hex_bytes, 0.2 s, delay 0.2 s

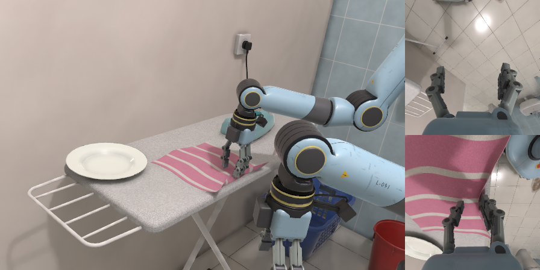R 149 523 1013, -6 100 5, 74 8 -66, 38. L 169 449 510, 0 100 0, 7 0 -100, 104. Camera 1426, 5 39 92, 99 -12 0

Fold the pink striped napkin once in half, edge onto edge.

80085D8017CB801800FEC800800800800800800000
